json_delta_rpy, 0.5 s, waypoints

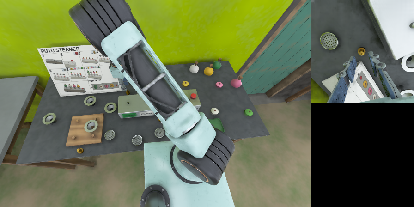R 499 280 886, 0 0 -100, -98 22 0, 36. Base. Head -4 60. Camera -14 130 1531, 50 -4 -87, -8 -100 0

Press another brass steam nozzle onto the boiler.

{"arm": {"position": {"x": -0.3, "y": -1.6, "z": -40.6}, "rotation": {"roll": 0.1, "pitch": -0.1, "yaw": 0.0}}}
